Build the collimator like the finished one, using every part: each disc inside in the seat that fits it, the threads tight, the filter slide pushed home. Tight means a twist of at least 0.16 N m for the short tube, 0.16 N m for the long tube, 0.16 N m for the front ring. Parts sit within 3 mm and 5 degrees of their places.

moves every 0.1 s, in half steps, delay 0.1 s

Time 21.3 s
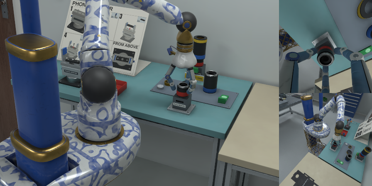C527 R545668605503600501596497527054t500465646i530517647m470518646e469573595

R500500500497384499500
R500500500496384500500
R502498499496382500500
R500498500498382501500
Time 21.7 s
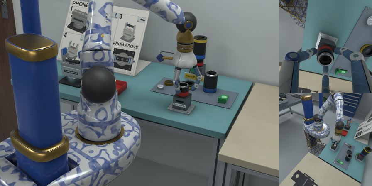C527 R545668605503600501549498587054t500465646i530517647m470518646e472569589

R498500501498382501500
R500500500496382500500
R500500500496382500500
R500500500498386501500t500502500i497498499m502499500e510492485
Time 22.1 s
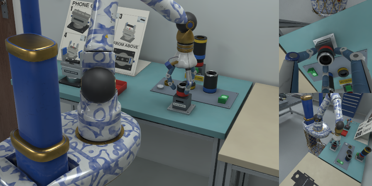C527 R545668605503600501452501588054t500465646i530517647m470518646e479563579

R500498500498398501500t500504500i495497499m504497500e500498496
R500500500497420499500t500504500i495498500e497500502
R500500500500486500500t500504500i496498500m504498500
R499500498502554499500t500504500i501500500m504498500
